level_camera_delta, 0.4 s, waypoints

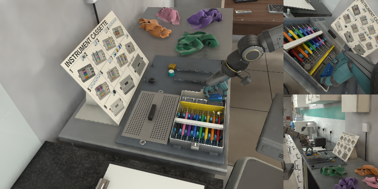R 209 584 604, 14 99 -5, -94 15 29, 26, tips 13 12 105, 13 64 105, 5 37 53. Base. Camera 642, -7 67 74, 99 11 0

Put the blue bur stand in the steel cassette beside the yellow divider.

R500508500500500501485t501511499i501490499m500500500 B500500500
